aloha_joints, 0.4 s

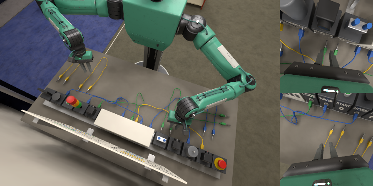R joints 97 67 -89 129 88 -82 36, 484 -267 155, 23 12 -97, 44 -90 -1, 21. L joints 67 59 -64 110 68 -90 53, 599 335 83, 27 3 -96, 12 -99 0, 21. Torso joints 566. Base. Camera 784 187 819, -38 -13 -91, -37 93 2
[1.170, 1.028, -1.116, 1.913, 1.192, -1.574, 0.924, 0.19, 1.699, 1.167, -1.553, 2.251, 1.543, -1.426, 0.636, 0.19, 0.566, 0.000, 0.000, 0.000]

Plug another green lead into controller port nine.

[1.115, 1.034, -1.132, 1.909, 1.152, -1.517, 0.921, 0.28, 1.700, 1.166, -1.554, 2.251, 1.543, -1.427, 0.637, 0.19, 0.566, 0.000, 0.000, 0.000]
